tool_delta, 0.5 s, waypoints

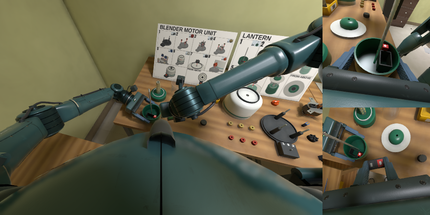R 43 417 273, -9 89 46, 98 0 20, 34. L -47 527 332, 84 38 -38, -41 0 -91, 91. Base. Head 0 55. Camera 554, 0 82 57, 100 0 0

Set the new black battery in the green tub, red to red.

R532406509467501562466 L500500500500500500490 B500500500
